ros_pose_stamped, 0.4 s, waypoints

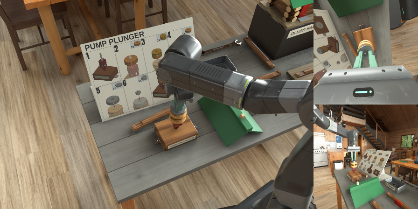R 479 109 187, 0 0 -100, -94 34 0, 16. Base. Camera 42 487 952, 50 -33 -80, -55 -83 1
pose: {position: {x: 0.4793, y: 0.1086, z: 0.1872}, orientation: {x: 0.577, y: -0.817, z: -0.001, w: 0.001}}
gripper: {position: 0.0162}
base: {forward: 0.0000, left: 0.0000, turn_left: 0.000}

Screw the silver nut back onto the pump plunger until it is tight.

pose: {position: {x: 0.4789, y: 0.1084, z: 0.1869}, orientation: {x: 0.367, y: -0.930, z: -0.001, w: 0.001}}
gripper: {position: 0.0271}
base: {forward: -0.0001, left: 0.0000, turn_left: 0.000}
